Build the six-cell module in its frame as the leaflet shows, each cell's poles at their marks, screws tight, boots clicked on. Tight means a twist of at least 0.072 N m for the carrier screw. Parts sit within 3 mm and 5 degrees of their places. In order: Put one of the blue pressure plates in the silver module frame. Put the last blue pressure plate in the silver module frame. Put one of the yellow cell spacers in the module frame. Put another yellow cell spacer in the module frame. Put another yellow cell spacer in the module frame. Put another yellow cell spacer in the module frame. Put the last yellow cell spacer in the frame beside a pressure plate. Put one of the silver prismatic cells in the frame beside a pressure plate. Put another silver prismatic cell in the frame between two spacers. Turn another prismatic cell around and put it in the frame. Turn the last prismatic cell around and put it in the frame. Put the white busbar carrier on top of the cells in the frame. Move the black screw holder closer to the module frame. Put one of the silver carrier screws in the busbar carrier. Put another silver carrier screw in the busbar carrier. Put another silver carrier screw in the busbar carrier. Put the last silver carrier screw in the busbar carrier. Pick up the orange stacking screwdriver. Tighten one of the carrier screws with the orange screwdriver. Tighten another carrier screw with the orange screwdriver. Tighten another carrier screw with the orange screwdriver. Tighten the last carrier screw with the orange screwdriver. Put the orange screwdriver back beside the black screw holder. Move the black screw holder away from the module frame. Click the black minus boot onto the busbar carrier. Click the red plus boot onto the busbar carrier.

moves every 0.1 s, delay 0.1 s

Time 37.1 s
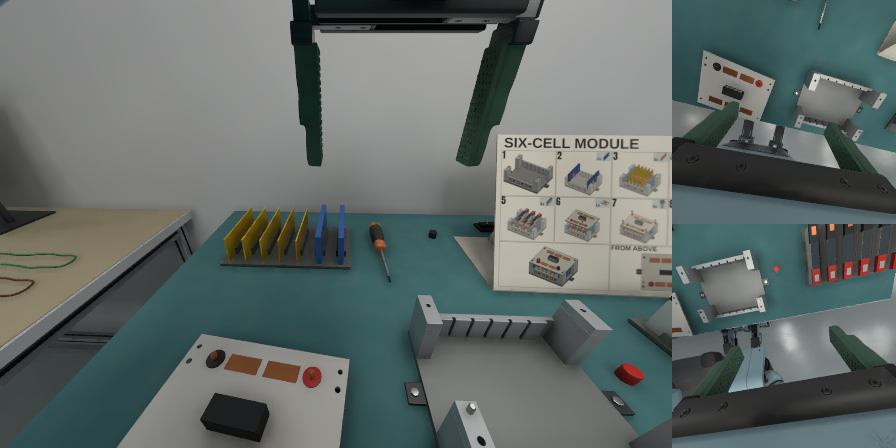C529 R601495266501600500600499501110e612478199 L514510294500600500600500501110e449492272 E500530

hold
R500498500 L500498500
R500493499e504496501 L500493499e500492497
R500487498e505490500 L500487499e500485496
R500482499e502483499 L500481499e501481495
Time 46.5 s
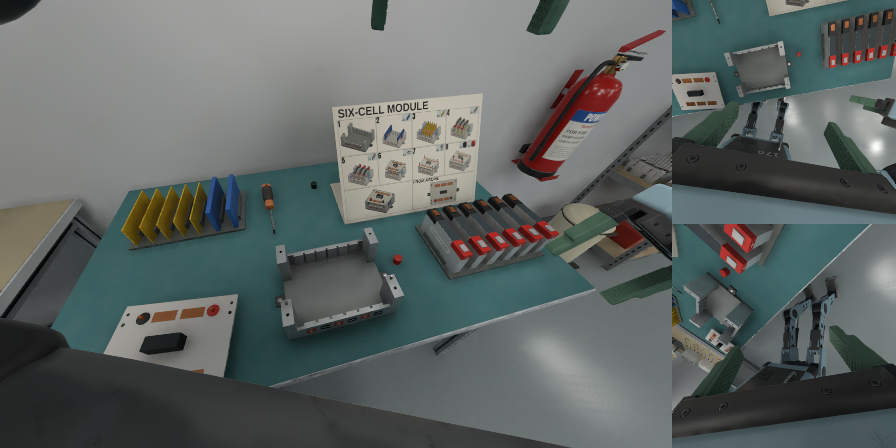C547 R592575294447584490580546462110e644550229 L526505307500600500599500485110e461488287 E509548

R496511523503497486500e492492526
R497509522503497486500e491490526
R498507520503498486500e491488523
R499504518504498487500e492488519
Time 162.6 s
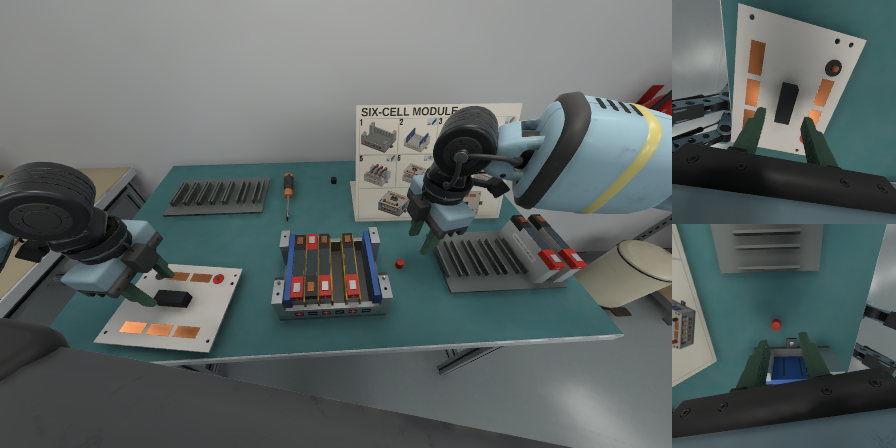C547 R548591321499600501518501402038e609531278 L420597298501600500506500600046e359542251 E509548

R562500510500544499500e529500475
R562500510500544499500e525499476
R562500510500545500500e522500477
R562501510500545500500e518502480
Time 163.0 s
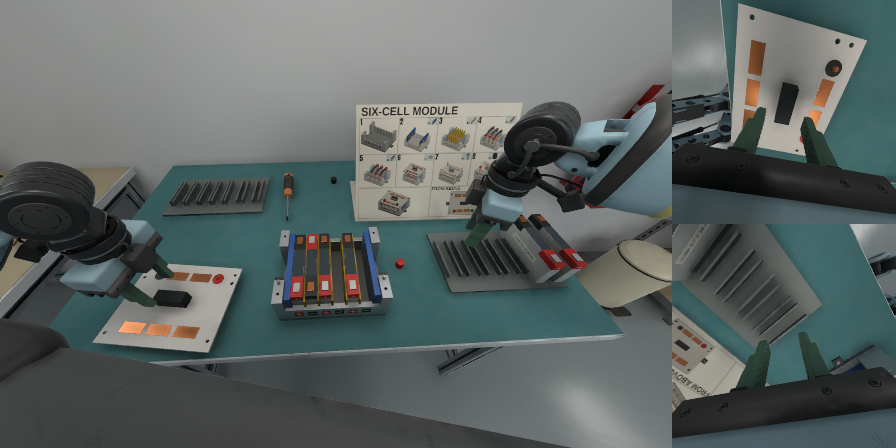C547 R575591326499600500452500413038e623531267 L420597298500600500506500600046e359542251 E509548

R562501510500545499500e515502482
R560500510500543499500e511501486
R555500509500539500500
R547500508500534500500
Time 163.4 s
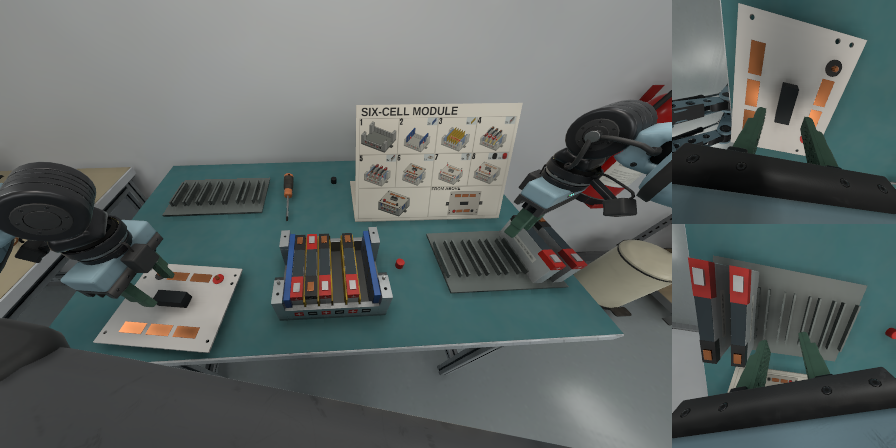C547 R602592330499600500407499462038e630532259 L420597298500600500506500600046e359542251 E509548

R533501505500524499500
R519500503500514499500
R509500502500506499500
hold
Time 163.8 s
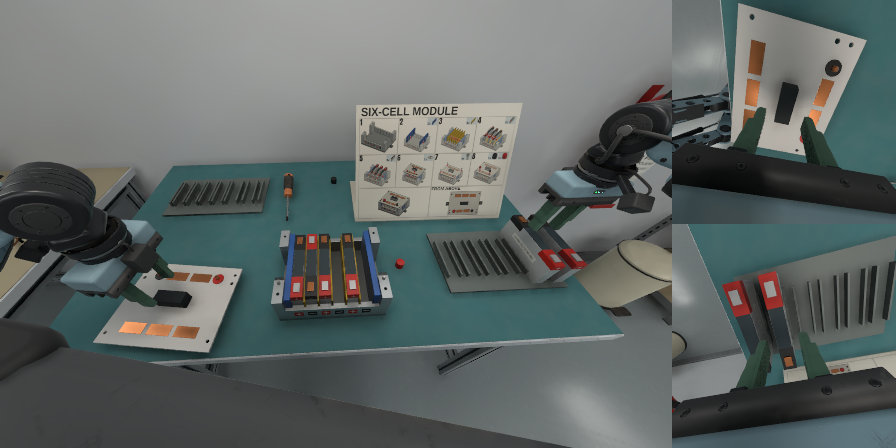C547 R615592332500600500400500494038e632533257 L420597298500600500506500600046e359542251 E509548

R500500500500500500500
hold
R500501500
R499505500
R499511500
R500517501
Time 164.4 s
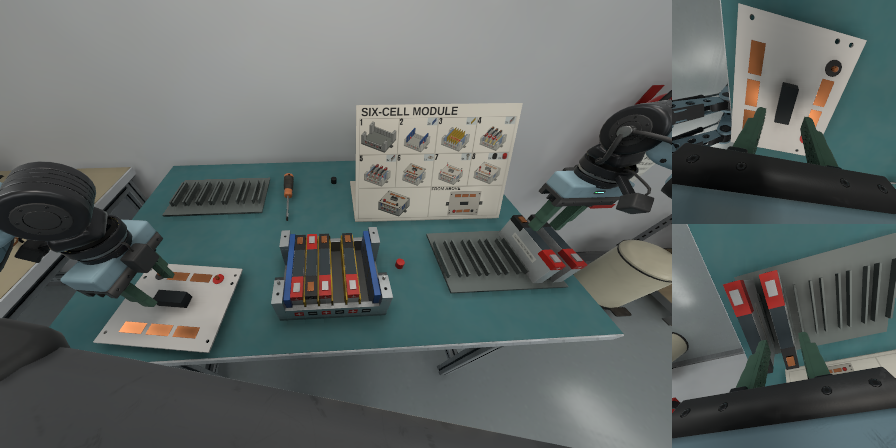C547 R616593332500600500400500494038e632533257 L420597298500600500506500600046e359542251 E509548

R500520501
R500518500
R500513500500499500462
R500507500
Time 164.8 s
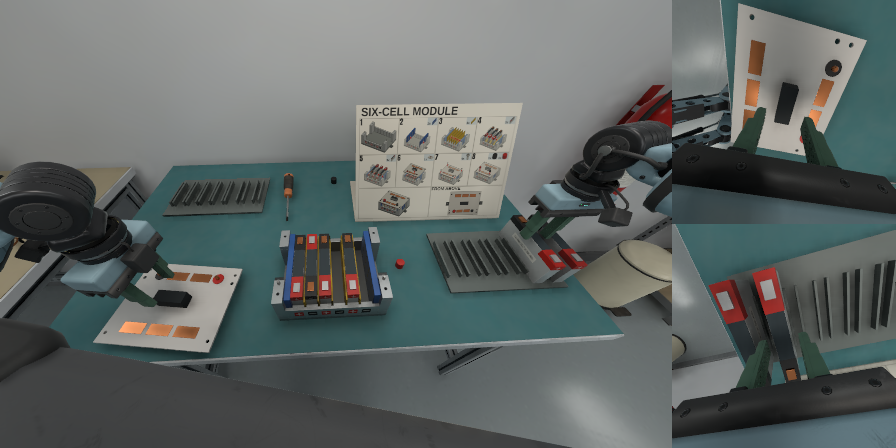C547 R616600333500600500400500494038e631537258 L420597298500600500506500600046e359542251 E509548

hold
hold
hold
R500495500
R500490500
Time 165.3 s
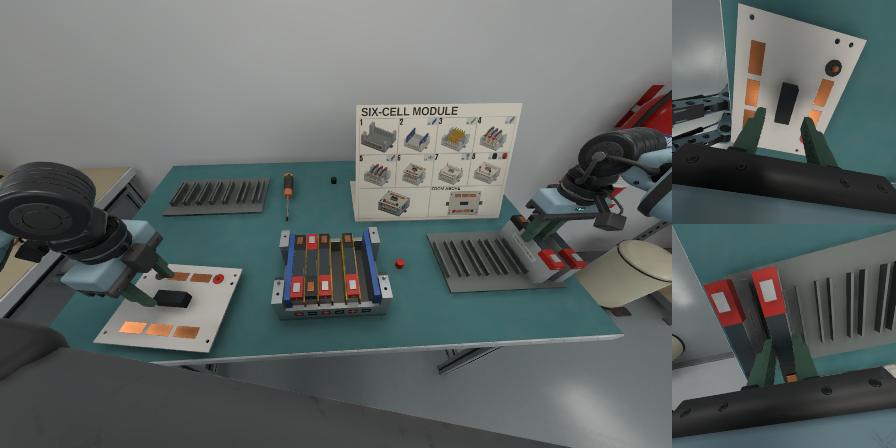C547 R616602333500600500400500493022e631537258 L420597298500600500506500600046e359542251 E509548

R499484501
R499481500
R500474500
R500468500e499485498
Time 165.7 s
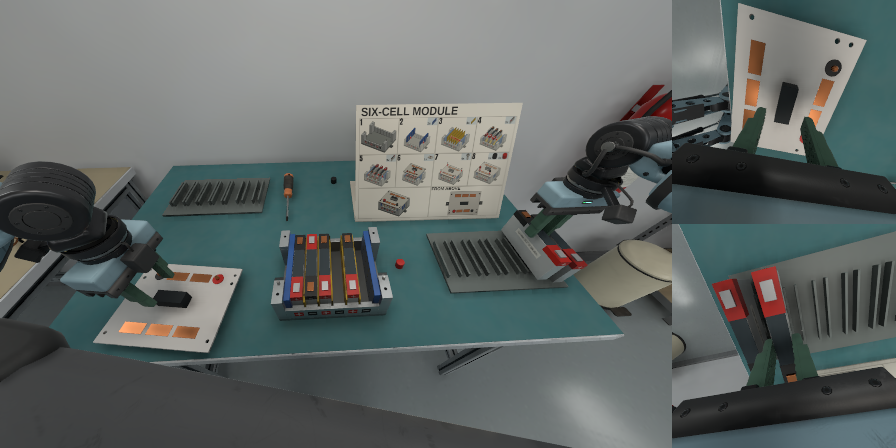C547 R615597333500600500400500493022e631536257 L420597298500600500506500600046e359542251 E509548

R499461499e498482499
R497457499500498500500e497483501
R488463498500491500500e497486501
R477475496500482500500e496489501
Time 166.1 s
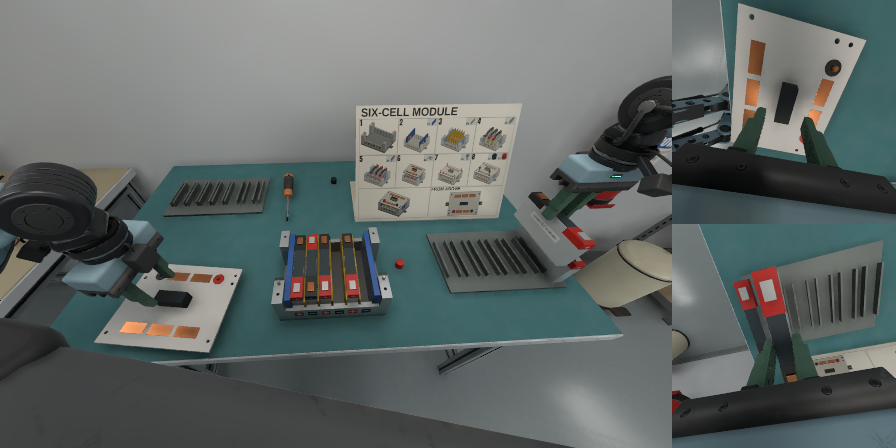C547 R615579332500600500400500490022e630528257 L420597298500600500506500600046e359542251 E509548

R462486494500470500500e496492502
R451495491500461500500e495497506
R443498490500455500500e492497509
R440499490500453500500e488496514
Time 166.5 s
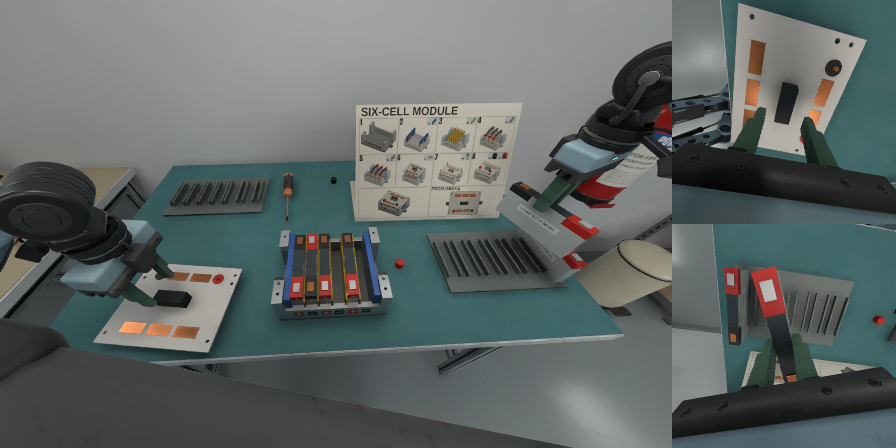C547 R600575330500600500413500451022e629526258 L420597298500600500506500600046e359542251 E509548

R439499489500452500500e485499518
R439497489500451501500e483499519
R439499489500451501500e478497522
R439498490500451500500e475496523
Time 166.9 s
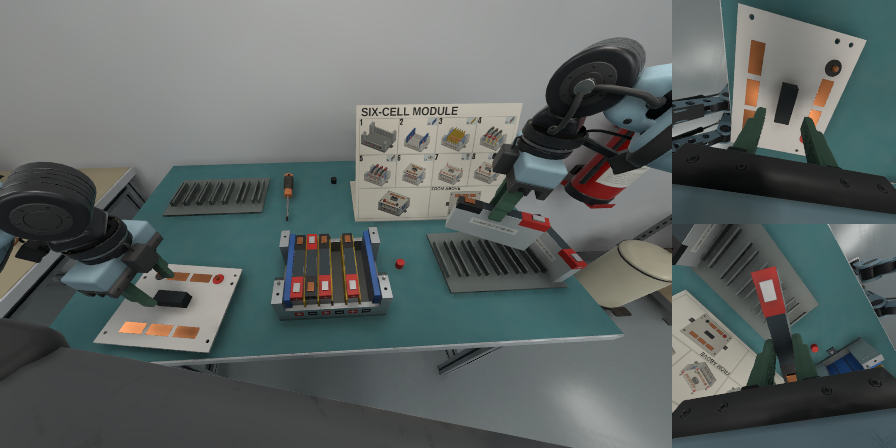C547 R573575325500600501469500405022e623525266 L420597298500600500506500600046e359542251 E509548

R438499489500451500500e470497525
R438498489500451500500e468497525
R439499489500451500500e463500525
R440498490500452500500e460500524
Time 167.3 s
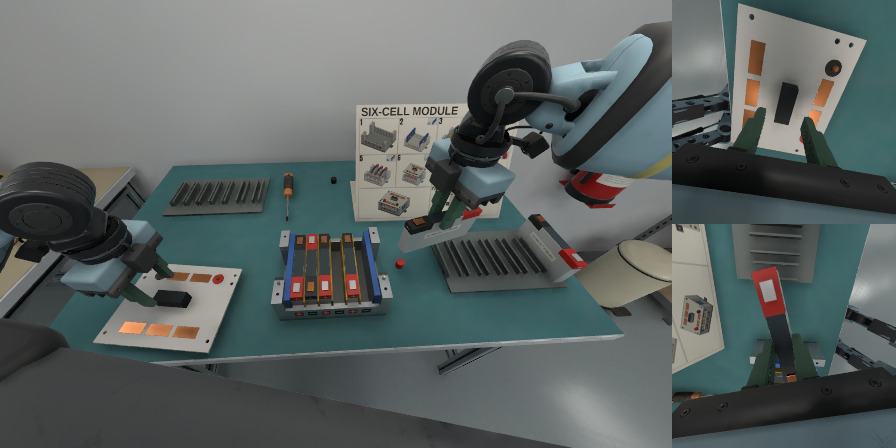C547 R545575320499600500543501410022e610524276 L420597298500600500506500600046e359542251 E509548

R440499490500452500500e457500522
R439498490501452500500e454501520
R445500490501456500500e456501516
R453503491500462500500
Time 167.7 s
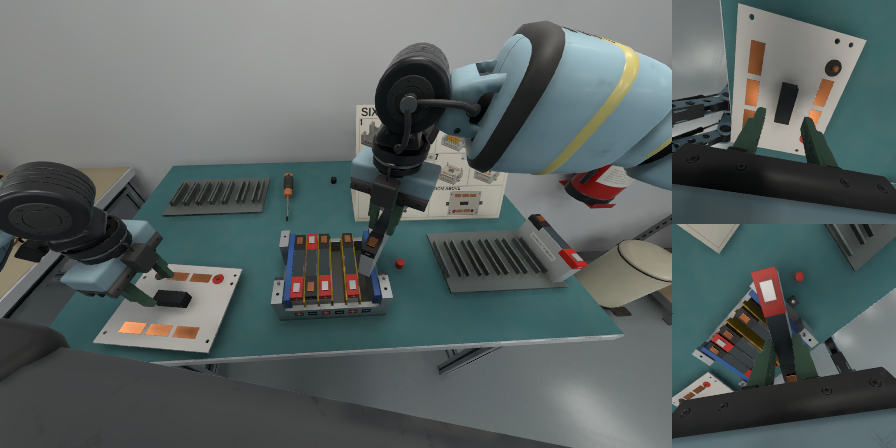C547 R515575314499600501596501471022e586524288 L420597298500600500506500600046e359542251 E509548

R468512494500474500500
R480521497500484500500
R492521499500493500500
R499515499
